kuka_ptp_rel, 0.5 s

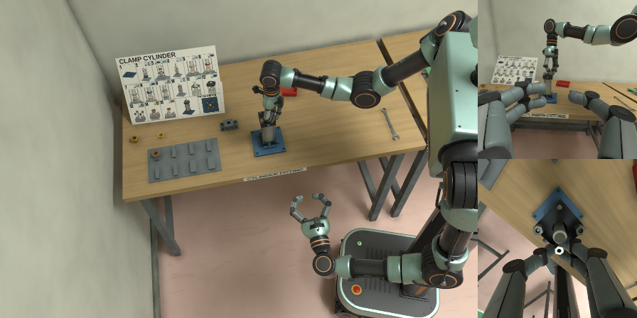R joints 34 0 68 0 -102 111, 592 -238 1042, 0 0 -100, -36 -93 0, 3, tips 0 -12 145, 12 8 147, -12 10 147. L joints -11 11 84 114 -73 -20, 422 94 1080, 37 -92 11, -93 -37 0, 29, tips 0 24 129, 12 -23 131, -12 -23 131. Torso joints 943. Base. Camera 395 754 2317, 19 -52 -84, -97 -21 -9

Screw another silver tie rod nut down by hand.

R: PTP_REL {A1 0.16, A2 0.31, A3 -0.32, A4 0.36, A5 0.12, A6 46.68}
R: GRIP(0.0)
R: SET_thumb({thumb_x 0.0, thumb_y 1.5, thumb_z -0.2})
R: SET_index({index_x 0.0, index_y -1.7, index_z -0.2})
R: SET_middle({middle_x 0.0, middle_y -0.8, middle_z -0.6})
L: PTP_REL {A1 -0.04, A2 0.00, A3 0.05, A4 0.01, A5 0.01, A6 -0.01}
L: GRIP(29.0)
